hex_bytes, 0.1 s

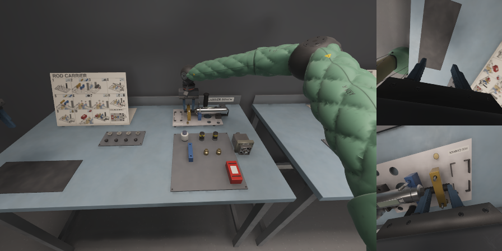R 5 468 767, 0 100 0, -100 0 -5, 40. L -633 323 377, 0 100 0, -6 0 100, 62. Base. Head 0 38. Camera 539, 0 62 79, 100 0 0

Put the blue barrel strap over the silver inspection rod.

80A8017BE800800800A2B80080080080080080070B800800800800800
